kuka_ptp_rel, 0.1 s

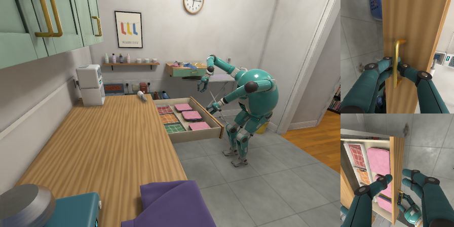R joints 141 69 -106 113 -92 60 69, 567 -132 942, 43 10 -90, -90 -7 -43, 20, tips 0 -19 146, 12 18 147, -12 18 146. L joints 119 52 -117 117 -164 72 125, 609 121 793, 85 0 -53, 53 -1 85, 0, tips 0 2 142, 12 -2 145, -12 -2 144. Torso joints 376. Base. Camera 1296 1294 1433, -25 -86 -44, -97 26 3

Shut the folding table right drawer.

R: PTP_REL {A1 -0.05, A2 -0.04, A3 -0.01, A4 -0.11, A5 0.03, A6 -0.03, A7 -0.08}
R: GRIP(20.9)
L: PTP_REL {A1 -0.05, A2 0.03, A3 -0.02, A4 -0.07, A5 -0.04, A6 -0.09, A7 -0.01}
SET_base({forward 3.3, left 0.0, turn_left 0.00})
